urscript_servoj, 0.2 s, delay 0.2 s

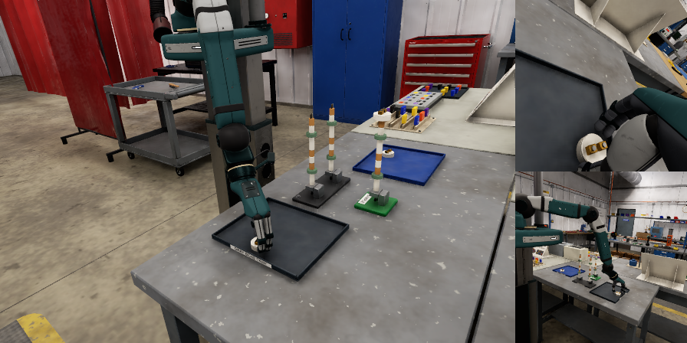R joints -55 84 77 -19 0, 398 501 26, 0 1 -100, 58 81 1, 47, tips 15 16 124, 21 78 125, 4 79 125. Torso joints 877. Base. Camera 863 906 473, -69 -59 -42, -62 78 -8
servoj([-0.9520, 1.4664, 1.3526, -0.3289, 0.0059])
rq_move(131)
set_thumb([0.015, 0.016, 0.124])
set_index([0.021, 0.078, 0.125])
set_middle([0.004, 0.079, 0.125])
set_torso([0.877])
set_base([0.000, 0.000, 0.0000])

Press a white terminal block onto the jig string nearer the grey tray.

servoj([-0.9514, 1.4829, 1.3377, -0.3312, 0.0054])
rq_move(126)
set_thumb([0.015, 0.015, 0.124])
set_index([0.021, 0.079, 0.125])
set_middle([0.004, 0.078, 0.125])
set_base([0.000, 0.000, -0.0004])
